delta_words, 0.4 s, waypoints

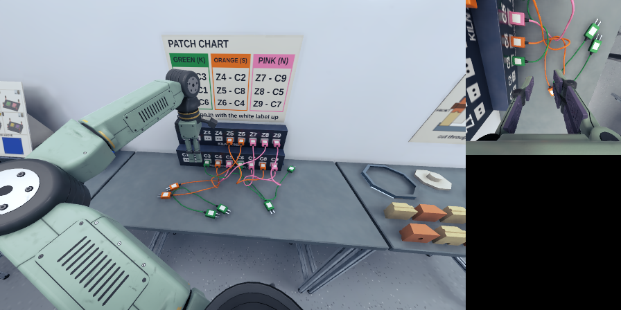R -135 358 455, 0 100 0, 0 0 -100, 36. Base. Camera 1359, 0 62 78, 100 0 0

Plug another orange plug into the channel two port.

R left 96 down 73 near 29 ccw 29
